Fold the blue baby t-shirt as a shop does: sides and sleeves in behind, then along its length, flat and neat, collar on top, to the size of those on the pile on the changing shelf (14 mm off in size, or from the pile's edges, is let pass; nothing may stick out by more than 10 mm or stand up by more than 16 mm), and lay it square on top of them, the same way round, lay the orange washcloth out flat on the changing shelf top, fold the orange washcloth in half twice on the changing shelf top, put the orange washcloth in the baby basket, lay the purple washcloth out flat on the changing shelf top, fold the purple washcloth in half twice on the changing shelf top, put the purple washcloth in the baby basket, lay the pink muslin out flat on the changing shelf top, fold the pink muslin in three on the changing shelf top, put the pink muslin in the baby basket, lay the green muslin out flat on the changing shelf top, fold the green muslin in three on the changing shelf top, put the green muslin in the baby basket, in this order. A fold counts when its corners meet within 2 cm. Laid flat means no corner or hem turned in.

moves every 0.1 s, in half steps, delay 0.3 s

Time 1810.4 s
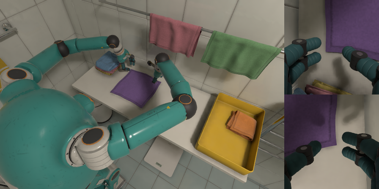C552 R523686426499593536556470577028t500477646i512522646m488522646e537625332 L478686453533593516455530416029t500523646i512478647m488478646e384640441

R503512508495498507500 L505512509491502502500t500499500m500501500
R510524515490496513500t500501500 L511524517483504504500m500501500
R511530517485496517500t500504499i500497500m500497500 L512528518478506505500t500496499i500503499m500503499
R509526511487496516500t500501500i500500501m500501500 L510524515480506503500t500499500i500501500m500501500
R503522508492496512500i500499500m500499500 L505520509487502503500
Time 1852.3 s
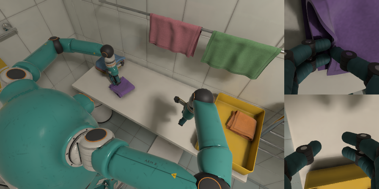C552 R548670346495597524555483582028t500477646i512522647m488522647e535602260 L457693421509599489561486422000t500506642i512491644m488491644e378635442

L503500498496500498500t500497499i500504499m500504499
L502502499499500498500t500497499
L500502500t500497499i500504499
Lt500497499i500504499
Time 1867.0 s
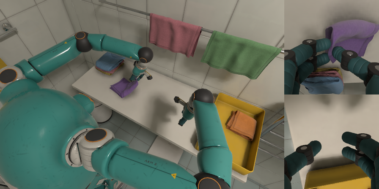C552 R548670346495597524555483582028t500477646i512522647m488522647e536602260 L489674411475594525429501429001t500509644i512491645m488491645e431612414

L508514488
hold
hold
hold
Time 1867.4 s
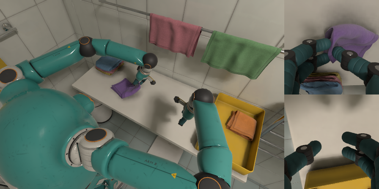C552 R548670346495597524555483582028t500477646i512522647m488522647e535602260 L493678407474593527429500429001t500509644i512491645m488491645e436615408

L494490502
L488478504499500498500
L487472506
L485474507498500497500
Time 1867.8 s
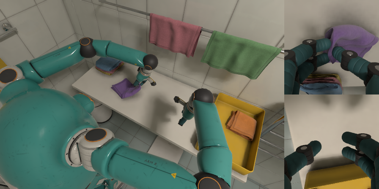C552 R548670346495597524555483582028t500477646i512522647m488522647e535602260 L493678407474593527429501429001t500509644i512491645m488491645e435615408

L485476507
L485476507497500500500
L484478505497500500500
L484480505e481476515
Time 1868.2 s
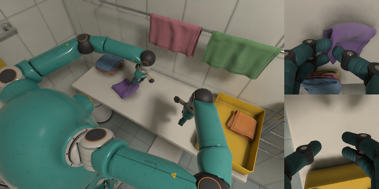C552 R548670346495597524555483582028t500477646i512522647m488522647e535602260 L490672408476594526429501429001t500509644i512491645m488491645e431610413

L482482507499500498500e481472515
L482482507e480474513
L482480507497500500500
L482482507496500498500
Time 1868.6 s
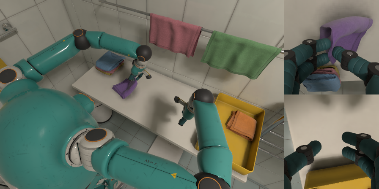C552 R548670346495597524555483582028t500477646i512522647m488522647e535602260 L487668409476594525429501429001t500509644i512491645m488491645e429607415

L482486507
L483486508
L488490504
L496496501
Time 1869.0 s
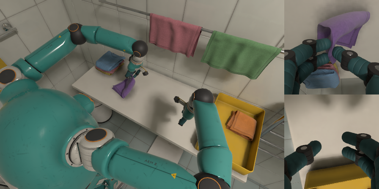C552 R548670346495597524555483582028t500477646i512522647m488522647e535602260 L483664411478595523429501429001t500509644i512491645m488491645e423603420

hold
hold
hold
L498500501501486494500
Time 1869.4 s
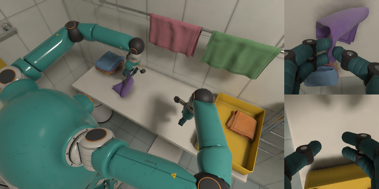C552 R548670346495597524555483582028t500477646i512522647m488522647e535602260 L481662411478595523429501429001t500509644i512491645m488491645e422602420

L497500500501474489500
L494498499501468489500
L494498499503468490500
L497498500503468490500t500492496i500507498
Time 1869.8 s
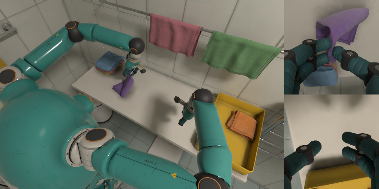C552 R548670346495597524555483582028t500477646i512522647m488522647e535602260 L481663411479595522434503425001t500509644i512491645m488491645e421602422

L497498500501468489500
L494498499501468489500m500507497
L494500499501468489500t500491496
L494500499503470490500
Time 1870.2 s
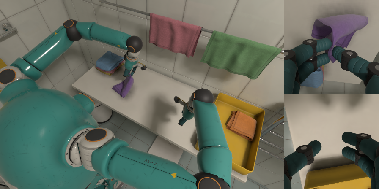C552 R548670346495597524555483582028t500477646i512522647m488522647e535602260 L480662411482597518454508411000t500509644i512492645m488492645e418601423

L494498499503468490500
L496498498501468489500
L496498498501468489500
L494500499501468492500
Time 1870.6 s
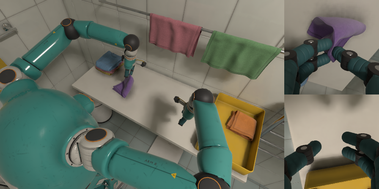C552 R548670346495597524555483582028t500477646i512522647m488522647e535602260 L479662411485598516474512404000t500509644i512493645m488492645e416601425

L496500498501466494500
L497498500499466496500e494492502
L496498501499466496500
L496498501499466496500
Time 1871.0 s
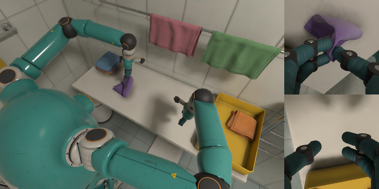C552 R548670346495597524555483582028t500477646i512522647m488522647e535602260 L478662411489598514502514401000t500508643i512493645m488492645e413600427

L496498498498466494500m500507497
L496500498498464494500
L494500499499466496500
L496500501499466496500
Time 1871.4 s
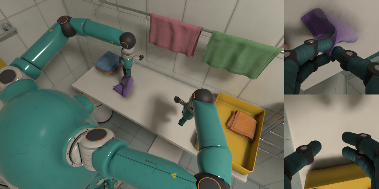C552 R548670346495597524555483582028t500477646i512522647m488522647e535602260 L477661411489599510528513405000t500508643i512493645m488492645e411599428

L497498500498466494500
L496500498498466494500
L496500498501464494500
L494500499499464496500
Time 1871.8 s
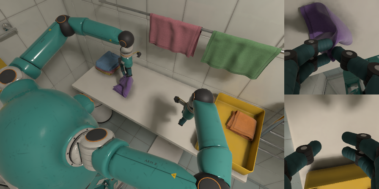C552 R548670346495597524555483582028t500477646i512522647m488522647e535602260 L476661410490599507549511414000t500508643i512493645m488492645e410599429

L496498498499468496500
L499500498500482497500i500506498
L500500500499494498500
hold
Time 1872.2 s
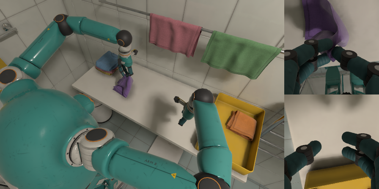C552 R548670346495597524555483582028t500477646i512522647m488522647e535602260 L475661410493600504570508429000t500508643i512493645m488492645e407598430

L500500500500500500500
hold
hold
hold
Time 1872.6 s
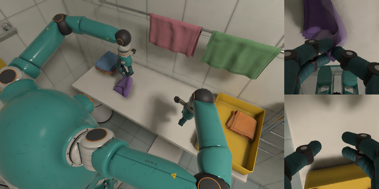C552 R548670346495597524555483582028t500477646i512522647m488522647e535602260 L475661410494600503576506436000t500508644i512494645m488492645e407598430

L501498502
L502498503 B498500500
L505500506 B496500500
L505500509 B494500500
L507500512 B493500500
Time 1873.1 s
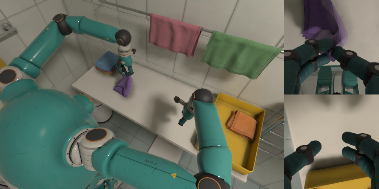C552 R548670346495597524555483582028t500477646i512522647m488522647e535602260 L475661410494600503576507436000t500508644i512494645m488492645e407598430

L510500515 B491500500
L512500518 B489500500
L515500519 B487500500
L516500520 B486500500
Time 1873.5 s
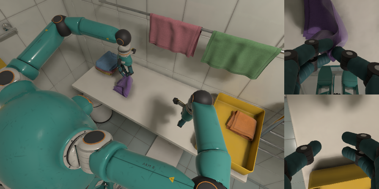C552 R547670344495597524555483582028t500477646i512522647m488522647e534602259 L475661410494600503576507436000t500508644i512494645m488492645e406599428

L516500523 B486500500
L517500528 B485500500
L517500528 B484500500
L518500526 B484500500
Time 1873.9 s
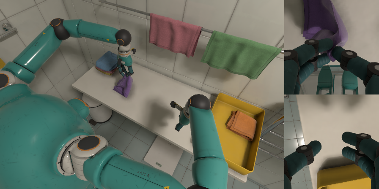C552 R543670339495597524555483582028t500477646i512522647m488522647e531602254 L475661410494600503576507436000t500508644i512494645m488492645e405600423

L518500526 B484500500
L518500526 B484500500
L517500525 B484500500
L516500523 B485500500
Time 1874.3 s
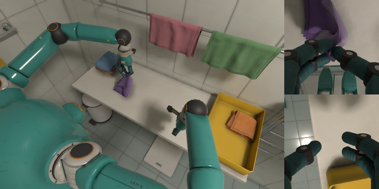C552 R539670334495597524555483582028t500477646i512522647m488522647e527602249 L475661410494600503576507436000t500508644i512494645m488492645e404601416

L515500522 B487500500
L515500522 B488500500
L513502520 B489500500
L510500515 B491500500
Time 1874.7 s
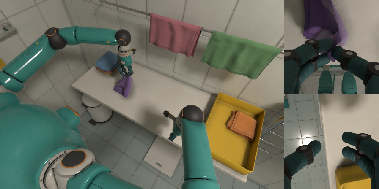C552 R535670327495597524555483582028t500477646i512522647m488522647e522602242 L475661410494600503576507436000t500508644i512494645m488492645e403603407

L509498511 B493500500
L507500509 B495500500
L505500506 B496500500
hold
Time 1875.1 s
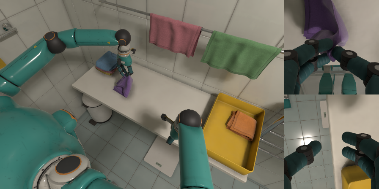C552 R533670324495597524555483582028t500477646i512522647m488522647e520602239 L475661410494600503576507435000t500508644i512494645m488492645e404604402

hold
L500500500
hold
hold
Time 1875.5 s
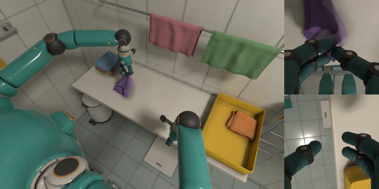C552 R532670323495597524555483582028t500477646i512522647m488522647e520602238 L475661410494600503576507436000t500508644i512494645m488492645e404604401

hold
R474500526503500498500t500499500i500501500m500501500
R447502552507502492500t500497500i500502500m500502500
R436502564508502491500m500502500
R437502563507500492500t500497500i500503500m500503500
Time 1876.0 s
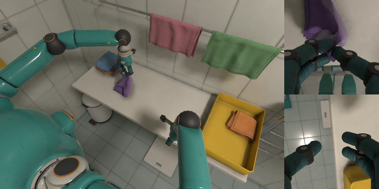C552 R532670324495597524555483582028t500477646i512522647m488522647e520602238 L475661410494600503576507436000t500508644i512494645m488492645e403604401

R438502560507500492500
R436504558508502491500t500498500i500503500m500503500
R436502558509502493500
R435502557508500494500t500498500i500502500m500502500e516518572
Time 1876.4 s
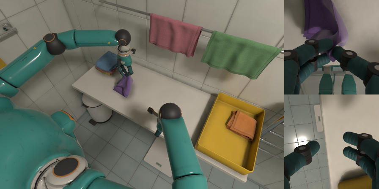C552 R519671338501596529554475580034t500474646i512525647m488525647e525607249 L475661410494600503576507436000t500508644i512494645m488492645e403604401

R434504552507500492500
R435504550508502491500t500498500i500502500m500502500
R436506548509504493500
R435504547509504493500
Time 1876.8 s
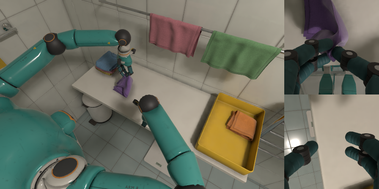C552 R506671350508594535553467578038t500472646i512527647m488527647e529611264 L475661410494600503576507436000t500508644i512494645m488492645e403604401

R434506545509502493500m500501500
R434506545509502493500t500499500i500501500m500501500
R435506547511504491500
R434506545511504491500t500498500i500502500m500501500
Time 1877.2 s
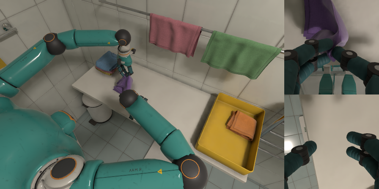C552 R492672361514590540552458574041t500470646i512529647m488529647e529617282 L475661410494600503576507436000t500508644i512494645m488492645e403604401

R435506544511504494500t500499500m500501500e470514591
R438508544511504494500t500499500m500502500
R438508544509504493500
R438508544509504493500t500498500i500501500
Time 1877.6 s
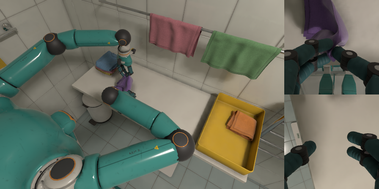C552 R480673370520586546551450570043t500469646i512530647m488529647e526621297 L475661410494600503576507436000t500508644i512494645m488492645e403604401

R438508544509504493500m500501500
R438510544508502494500i500502500m500501500
R441510545509502495500m500501500
R444510545509502495500t500499500m500502500
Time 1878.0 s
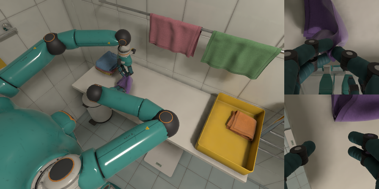C552 R465675382527581552551442564046t500468646i512531647m488531647e514625320 L475661410494600503576507435000t500508644i512494645m488492645e403604401

R444512545508502497500
R447510542506502495500m500501500
R467508526505500496500
hold
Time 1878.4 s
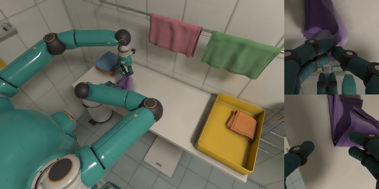C552 R454677390531577556549437560048t500467646i512532647m488532647e505627331 L475661410494600503576507436000t500508644i512494645m488492645e403604401

R500500500
hold
hold
hold
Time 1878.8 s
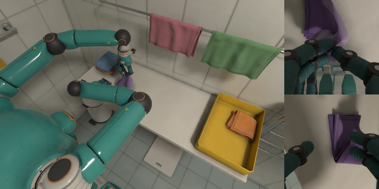C552 R447678397533574558548434557049t500466646i512532647m488533647e497628337 L475661410494600503576507436000t500508644i512494645m488492645e403604401

L489502506498500497500
L480504511497500492500
L474506513495500491500
L474506513495500491500
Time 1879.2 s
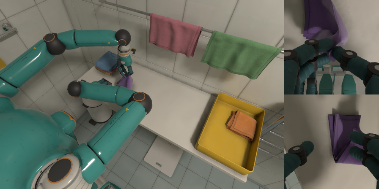C552 R447678397533574559548434557049t500466646i512532647m488533647e497628337 L475661410494600503576507436000t500508644i512494645m488492645e403605401

L476508512495500494500
L477508510495500494500
L479510509494500492500
L480510511495498491500
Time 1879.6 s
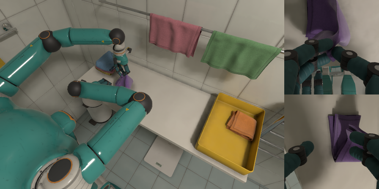C552 R447678397533574559548434557049t500466646i512532647m488533647e497628337 L470662412500600500576500435000t500508644i512494645m488492645e395605407

L480510511497500492500
L480512511495500494500
L482514509494500492500
L485512510495500491500
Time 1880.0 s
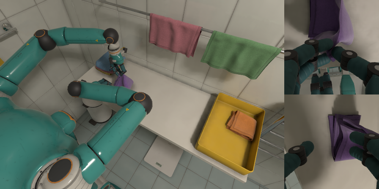C552 R447678397533574559548434557049t500466646i512532647m488533647e497628337 L465665415506600497576493436000t500509644i512494645m488492645e386607413

L489508506
L497502502499500498500
hold
hold
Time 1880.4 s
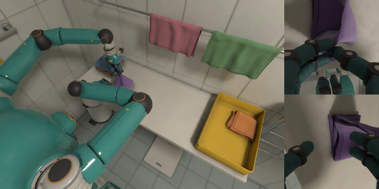C552 R447678397533574559548434557049t500466646i512532647m488533647e497628337 L462667417511599493576487436000t500509644i512494645m488492645e380609415

hold
hold
L495502507500508500500
L492504512502516499500
L496506514506522498500
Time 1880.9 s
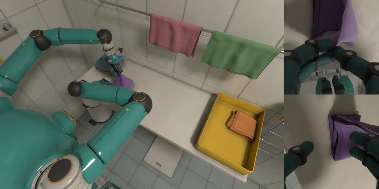C552 R447678397533574559548434557049t500466646i512532647m488533647e497628337 L462667417512599493576486436000t500509644i512494645m488492645e380609416

L504506512508526497500
L509508511508530497500m500507498
L511508514508530497500
L512508516508530497500t500491496i500506497
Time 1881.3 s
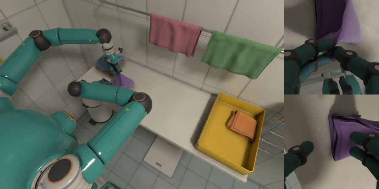C552 R447678397533574559548434557049t500466646i512532647m488533647e497628337 L461668419512599494567487427000t500509644i512494645m488492645e379610416

L512510516509528495500m500507497
L511510514510528497500t500490496
L510510513509530498500
L510512513507530499500i500507497
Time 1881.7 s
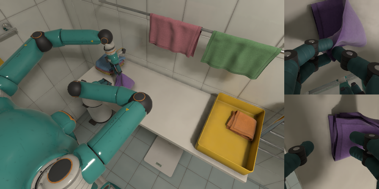C552 R447678397533574559548434557049t500466646i512532647m488533647e497628337 L463670422514599496551489415000t500509644i512493645m488493645e380611416

L510512513507528499500
L509512511507526499500
L507514509507526499500
L507514509507528502500
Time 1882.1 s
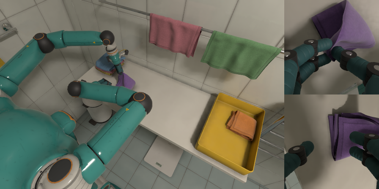C552 R447678397533574559548434557049t500466646i512532647m488533647e497628337 L466672425515599499528495404000t500508644i512493645m488493645e383614415

L509514511507528502500
L507516509506528501500
L507518509507526499500
L507518509508526501500
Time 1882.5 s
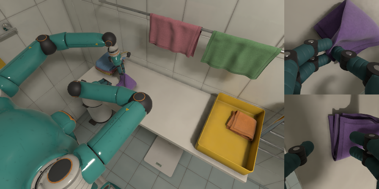C552 R447678397533574559548434557049t500466646i512532647m488533647e497628337 L468675427514599501508500400000t500508644i512493645m488493645e385615414

L508516507507526502500
L505510503503516500500
L501504502502506499500
hold
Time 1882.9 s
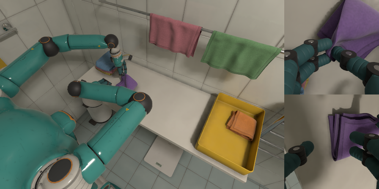C552 R447678397533574559548434557049t500466646i512532647m488533647e497628337 L469679429515599503491504401000t500508644i512493645m488493645e387617414

hold
L496488495497488500500
L495478491496476501500
L494474489496472501500
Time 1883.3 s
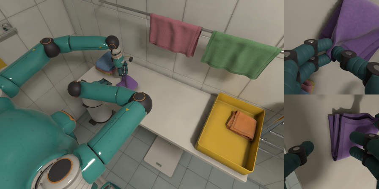C552 R447678397533574559548434557049t500466646i512532647m488533647e497628337 L470680430515599504483506402000t500508644i512493645m488493645e387618414

L494476487493472501500
L493478488493474501500m500508497
L494478489496474501500
L494480489496472501500
